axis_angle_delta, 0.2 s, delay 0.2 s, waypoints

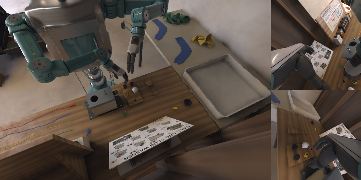R 353 166 164, 1 3 -100, 77 63 3, 47, tips 15 16 124, 24 77 125, 6 78 125. L 423 224 365, 17 -11 -98, -82 53 -20, 96, tips 15 22 117, 21 -115 119, 4 -116 120. Base. Camera 852 53 863, -47 21 -86, 40 92 0

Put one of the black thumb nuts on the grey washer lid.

right position: -1.0 2.5 -2.4; rotation: -0.92 0.29 0.27 1.9; gripper: 4.7; thumb: 0.0 0.1 0.0; index: 0.0 0.0 0.0; middle: 0.0 0.0 0.0
left position: -0.1 1.8 0.8; rotation: -0.19 -0.15 -0.97 2.1; thumb: 0.0 0.1 0.0; index: 0.0 0.0 0.0; middle: 0.0 0.0 0.0
base: 0.0 0.0 0.0
